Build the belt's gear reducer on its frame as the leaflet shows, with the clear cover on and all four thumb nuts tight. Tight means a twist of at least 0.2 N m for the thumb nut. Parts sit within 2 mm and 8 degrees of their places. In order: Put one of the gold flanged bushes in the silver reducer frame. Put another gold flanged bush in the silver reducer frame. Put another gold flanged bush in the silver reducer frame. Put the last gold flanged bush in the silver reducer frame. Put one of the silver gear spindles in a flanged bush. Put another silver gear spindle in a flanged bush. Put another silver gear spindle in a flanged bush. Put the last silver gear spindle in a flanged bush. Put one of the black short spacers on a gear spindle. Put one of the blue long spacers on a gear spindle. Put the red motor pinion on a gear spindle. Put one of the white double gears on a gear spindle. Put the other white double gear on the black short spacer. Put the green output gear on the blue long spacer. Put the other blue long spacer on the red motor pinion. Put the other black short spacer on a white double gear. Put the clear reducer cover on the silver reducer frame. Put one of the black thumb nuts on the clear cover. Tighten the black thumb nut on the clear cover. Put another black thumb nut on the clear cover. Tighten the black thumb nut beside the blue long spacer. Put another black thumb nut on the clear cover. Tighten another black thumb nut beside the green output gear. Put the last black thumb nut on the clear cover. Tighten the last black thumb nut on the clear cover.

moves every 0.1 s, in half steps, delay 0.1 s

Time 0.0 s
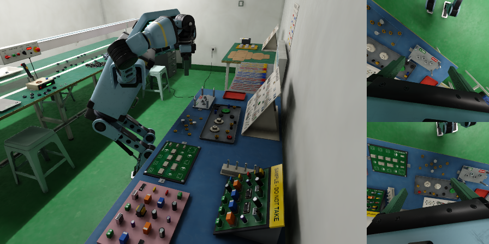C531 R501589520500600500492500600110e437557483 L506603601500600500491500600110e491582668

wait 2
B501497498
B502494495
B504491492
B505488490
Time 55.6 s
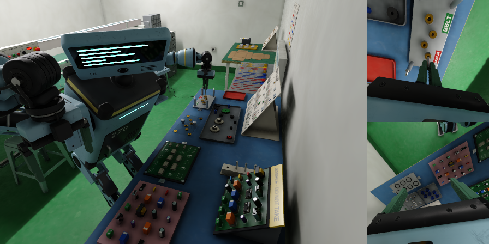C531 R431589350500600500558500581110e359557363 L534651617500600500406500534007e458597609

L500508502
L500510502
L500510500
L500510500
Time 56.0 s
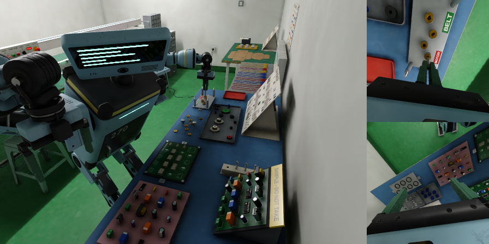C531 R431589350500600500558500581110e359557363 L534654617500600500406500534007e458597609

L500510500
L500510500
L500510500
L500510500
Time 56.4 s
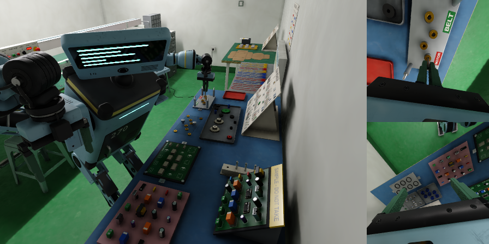C531 R431589350500600500558500581110e359557363 L534656618500600500406500534007e458598609

L500510500
L500508500
L500506500
hold
hold
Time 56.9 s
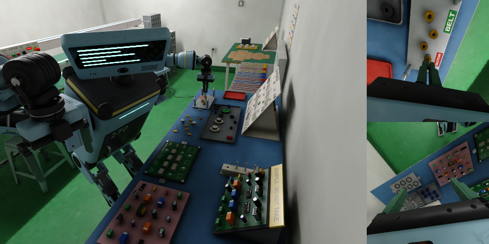C531 R431589350500600500558500581110e359557363 L534657617500600501406500534007e458598609

L500500500
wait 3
L500500500500500500514
L500500500500500500508
hold
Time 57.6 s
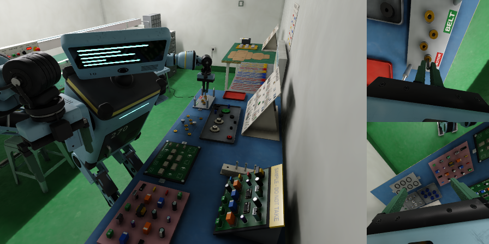C531 R431589350500600500558500581110e359557363 L534657617500600501406500534019e458598609

hold
hold
L500492500
L500482500
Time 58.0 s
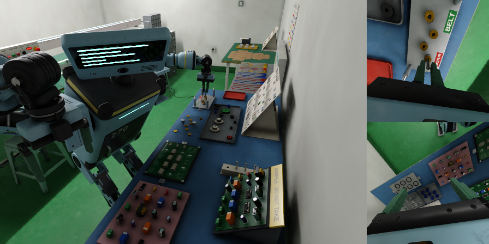C531 R431589350500600500558500581110e359557363 L534657617500600501406500534015e458598609

L501462492
L502442480498504500500
L504450447498512500500e504492500
L507474411500520500500e508496499
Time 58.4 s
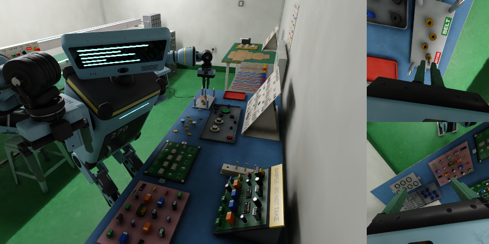C531 R431588350500600500558500581110e359557363 L535647612500600500407500538015e458595609

L509492392500526500500e516498500
L510498388500526500500e526502501
L510500388500526500500e536502500
L510500390500524500500e544502499
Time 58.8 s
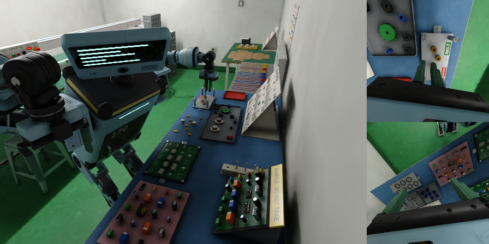C531 R431589350500600500558500581110e359557363 L537646588500600501416500555015e463595609

L508500390498524500500e556504496
L508500389498524500500e562506495
L508500389498524500500e573508490
L510500390498524500505e581510485
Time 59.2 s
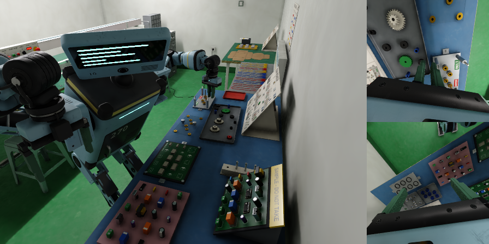C531 R431588350500600500558500581110e359557363 L539645563500600500428500569015e477596608

L510500390500524500500e590512478
L510500390500526500500e597516470
L510500390498526500500e598518461
L508500390498526500500e603522449
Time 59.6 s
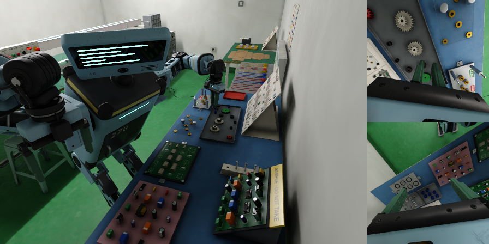C531 R431589350500600500558500581110e359557363 L542645539500600500443500582020e498599602

L508500390500526500500
L510500390500526500500
L510502390500526500500
L510500390498526500505
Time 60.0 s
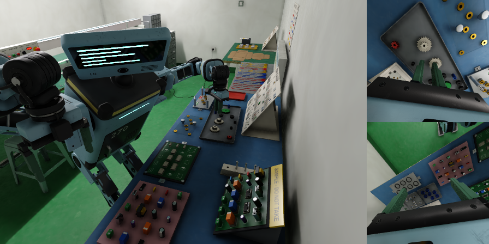C531 R431589350500600500558500581110e359557363 L544646515500600501460499592020e521606586

L508500389498526500500e580520403
L510500390500526500500e572518398
L510500390500526498497e561518395
L508500390500526498500e551516394
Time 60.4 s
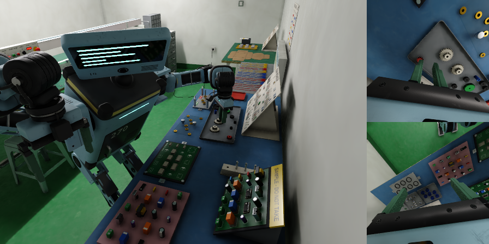C531 R431589350500600500558500581110e359557363 L547646491500600500479500598022e537610564

L508500390500524500500e541502395
L510500388498522500500e533488394
L510500388498524500500e525480397
L508500390500524500500e517476396
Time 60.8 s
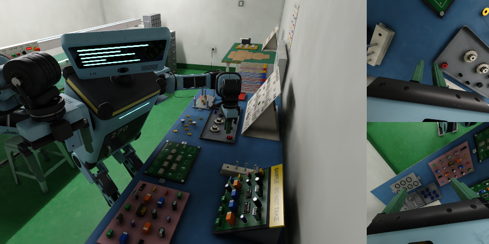C531 R431589350500600500558500581110e359557363 L549646466499600500497500600022e545609541

L508498390500524498500e509480394
L510500390498524498500e501488395
L511502394498526500500
L509506398498526500500
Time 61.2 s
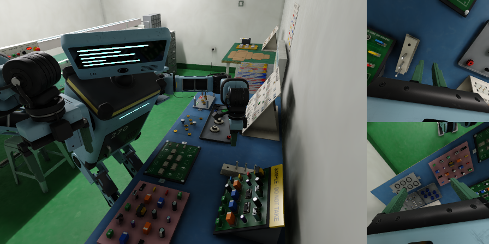C531 R431588350500600500558500581110e359557363 L551645442500600501516499599022e546606517

L507514419498518498500
L506522445498510498500
L505522471498506500500
L503516490
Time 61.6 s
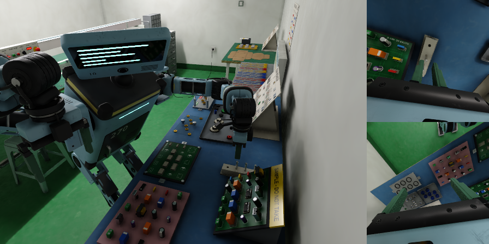C531 R431589350500600500558500581110e359557363 L553649429500600500526500597022e543607504

L500508498
hold
hold
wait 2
L500508500
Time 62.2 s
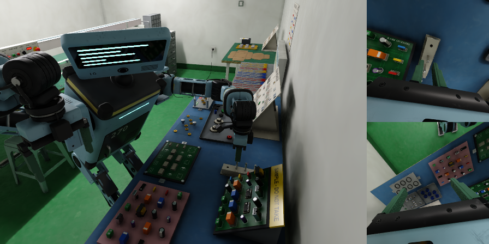C531 R431589350500600500558500581110e359557363 L553650429500600500526500597022e543607504

L500518500
L500528500
L500534500
L500530500
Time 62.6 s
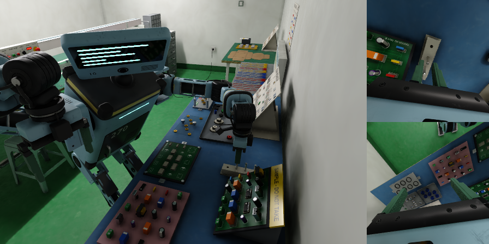C531 R431589350500600500558500581110e359557363 L553655429500600500526500597022e543610505

L500522500
L500512500
hold
hold
